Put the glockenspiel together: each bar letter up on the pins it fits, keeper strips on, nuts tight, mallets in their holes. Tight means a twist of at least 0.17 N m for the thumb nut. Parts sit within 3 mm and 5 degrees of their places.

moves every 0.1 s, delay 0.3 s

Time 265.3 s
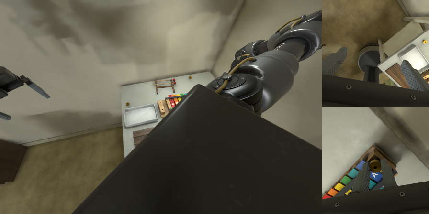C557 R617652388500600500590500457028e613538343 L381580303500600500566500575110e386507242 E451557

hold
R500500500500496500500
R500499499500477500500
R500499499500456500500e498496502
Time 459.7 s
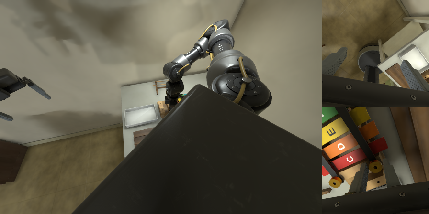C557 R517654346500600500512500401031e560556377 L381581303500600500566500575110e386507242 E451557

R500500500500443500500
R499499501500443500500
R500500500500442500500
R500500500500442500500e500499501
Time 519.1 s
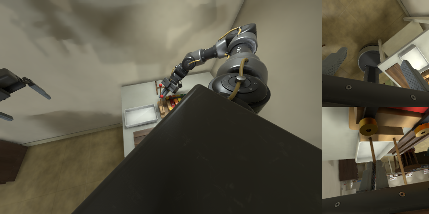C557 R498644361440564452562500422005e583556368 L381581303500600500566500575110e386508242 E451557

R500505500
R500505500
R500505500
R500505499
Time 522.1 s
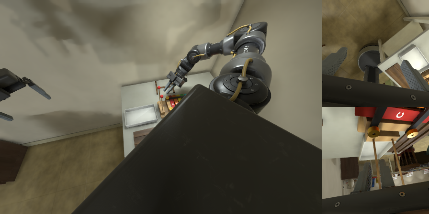C557 R507636370440564453562501422018e589553365 L381581303500600500566500575110e386508242 E451557

R512470521500499499540
R510474520499500500540
R508479516499500500537
R506484512
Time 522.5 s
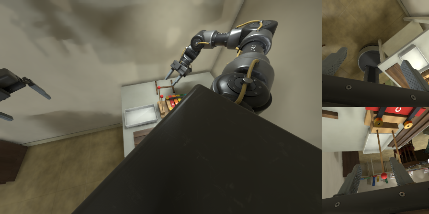C557 R513622379440565453562501421059e592550363 L381581303500600500566500575110e386508242 E451557

R503488507
R501493504
R501497502
hold
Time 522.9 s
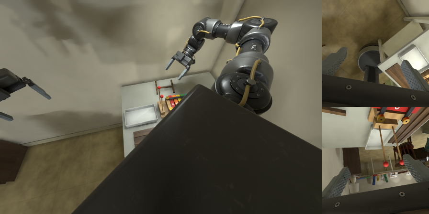C557 R517613386440565453562500421110e589549365 L381581303500600500566500575110e386508242 E451557

hold
hold
hold
hold
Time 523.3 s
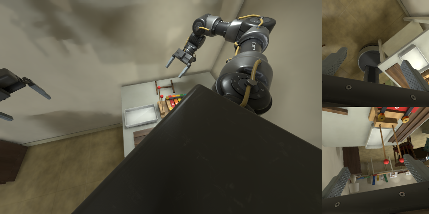C557 R518611387440565453562500422110e588548365 L381581303500600500566500575110e386508242 E451557

hold
hold
hold
hold
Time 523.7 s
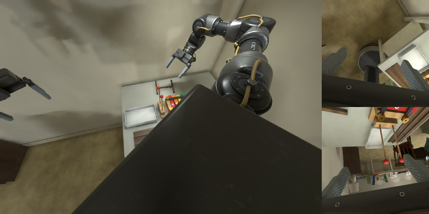C557 R517611387440565453562500422110e588548365 L381581303500600500566500575110e386508242 E451557

hold
hold
hold
hold
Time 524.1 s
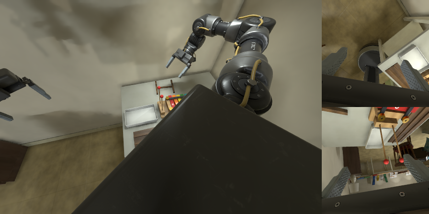C557 R517611387440565453562500422110e588548365 L381581303500600500566500575110e386508242 E451557

done
